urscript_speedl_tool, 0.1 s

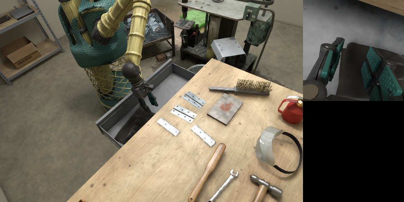R -112 824 636, 30 92 -27, -68 0 -73, 44. Camera 1673, -10 77 63, 99 13 0

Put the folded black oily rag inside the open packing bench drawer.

speedl(in_tool([0.002, 0.001, 0.009, 0.11, 0.03, -0.21]), a=5)
rq_move(156)
